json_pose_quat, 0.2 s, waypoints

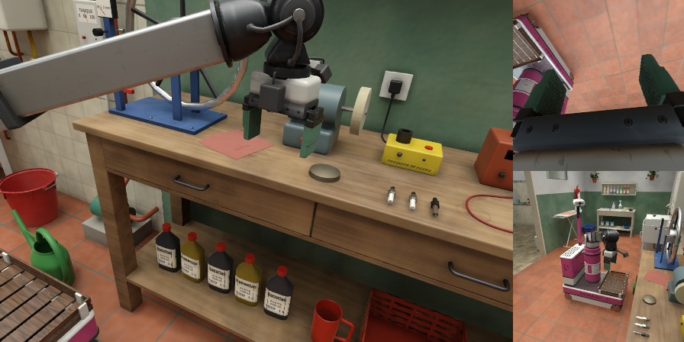R 414 -881 180, 0 0 -100, -13 -99 0, 94. Camera -45 -1042 379, 81 35 -48, 43 -90 7
{"arm": {"position": [0.414, -0.881, 0.180], "rotation": [0.001, -0.998, 0.064, 0.002], "gripper": 0.094}}

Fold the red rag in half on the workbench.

{"arm": {"position": [0.465, -0.843, 0.163], "rotation": [0.002, -0.997, 0.077, 0.002]}}
